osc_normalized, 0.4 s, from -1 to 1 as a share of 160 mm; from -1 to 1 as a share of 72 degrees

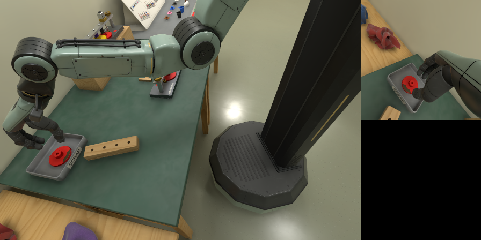R 798 91 919, 6 0 -100, 100 -2 6, 41, tips 19 26 149, 31 86 150, 9 87 150, -13 48 80. Base. Camera 409 445 1310, 0 -62 -78, -97 18 -15

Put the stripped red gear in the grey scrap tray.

[-0.222, -0.002, 0.215, 0.000, 0.000, 0.000, 0.13, -0.001, -0.019, 0.000, 0.000, 0.025, 0.000, 0.000, 0.025, 0.000, 0.000, 0.000, 0.000, 0.000, 0.000, 0.000]
